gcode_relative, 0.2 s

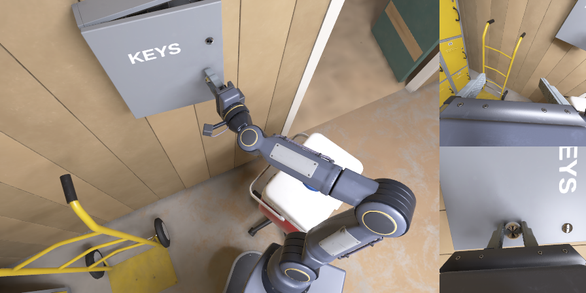R 464 -530 1344, 78 -63 0, 0 0 100, 33. L 218 255 1257, 82 -44 -36, -40 -90 18, 110. Camera 242 -100 1970, 18 -36 -92, -93 -36 -4

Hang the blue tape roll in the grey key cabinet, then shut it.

T1 G91 G1 X-16.7 Y37.8 Z1.7 A0.8 B0.2 C1.9 S23.3
T2 G91 G1 X-0.4 Y0.0 Z0.1
